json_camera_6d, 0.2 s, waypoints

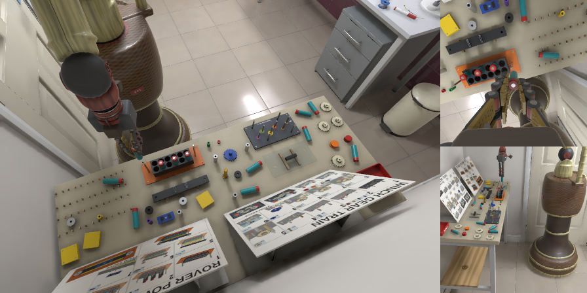R -253 1 672, -2 48 88, -99 10 -8, 16. Base. Camera 774, 2 -48 -88
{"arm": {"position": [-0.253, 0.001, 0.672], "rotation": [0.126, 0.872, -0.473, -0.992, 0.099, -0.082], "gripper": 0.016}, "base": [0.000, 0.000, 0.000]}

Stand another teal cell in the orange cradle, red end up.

{"arm": {"position": [-0.190, -0.021, 0.685], "rotation": [0.072, 0.877, -0.475, -0.997, 0.053, -0.053], "gripper": 0.000}, "base": [0.000, 0.000, 0.000]}
